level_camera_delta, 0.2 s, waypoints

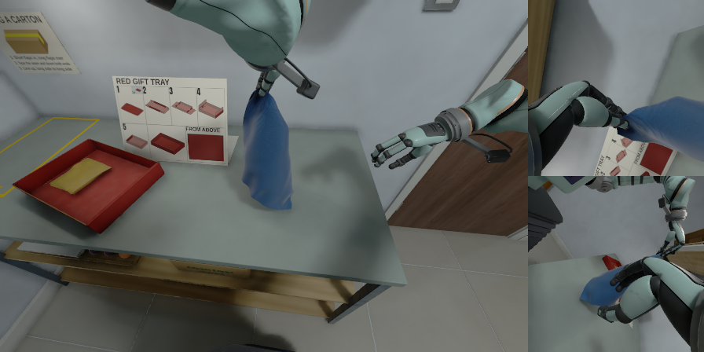R 262 315 325, -42 91 5, -90 -41 -13, 35, tips 12 15 104, 18 63 105, 3 63 106. L -5 171 391, -29 89 35, -38 23 -90, 0, tips 13 -33 106, 17 -44 106, 2 -41 106. Base. Head 8 36. Camera 1312, -2 73 68, 100 3 0

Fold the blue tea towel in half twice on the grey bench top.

R500500500t500500500i500500500m500500500 L496499501502502513500t502474490i499516493m502506496 B500500500
